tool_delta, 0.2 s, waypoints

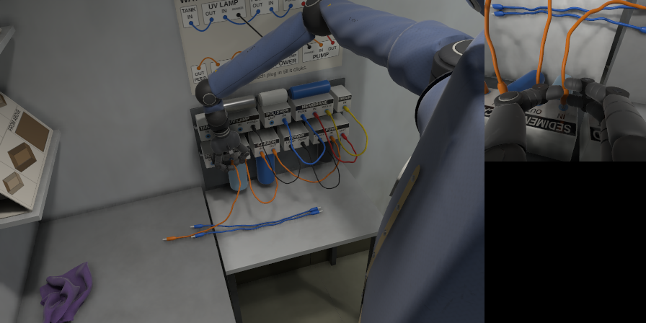R -124 950 1221, 12 98 17, -96 16 -25, 1, tips 0 -14 159, 15 7 162, -15 13 161. Base. Camera 1883, -6 61 79, 100 9 0

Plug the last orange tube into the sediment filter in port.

R496500500500500500499t500511494i500489492m500490494 B500500500
